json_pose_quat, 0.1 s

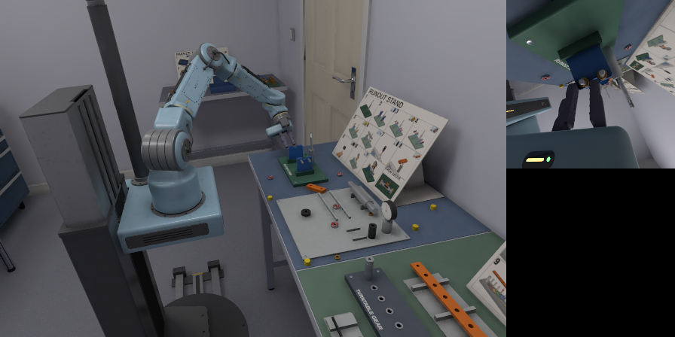R 505 266 85, 17 -68 -71, 97 -1 24, 19. Base. Camera 165 -891 611, 13 88 -46, 98 -19 -8
{"arm": {"position": [0.505, 0.266, 0.085], "rotation": [0.337, 0.689, 0.616, -0.179], "gripper": 0.019}, "base": [0.000, 0.000, 0.000]}

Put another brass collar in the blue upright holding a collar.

{"arm": {"position": [0.502, 0.265, 0.102], "rotation": [0.321, 0.652, 0.656, -0.205]}}
